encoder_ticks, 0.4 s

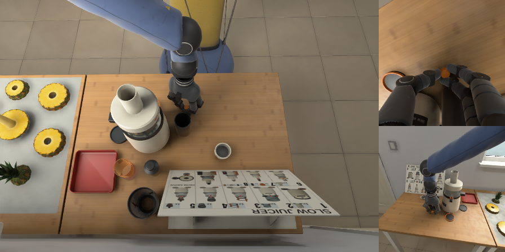R joints 111 20 -126 116 -58 2 118, 659 -50 28, 6 -3 -100, 44 90 0, 2, tips 0 -12 175, 15 19 178, -15 5 176. Torso joints 604. Base. Camera 1046 -14 855, -35 -2 -94, -1 100 -2
3306,2272,618,3372,1385,2069,3391,2,0,-12,175,15,19,178,-15,5,176,604,0,0,2048

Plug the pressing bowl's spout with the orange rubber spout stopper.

3391,2314,631,3434,1378,2124,3263,0,0,-2,171,15,5,172,-15,8,177,606,0,0,2048
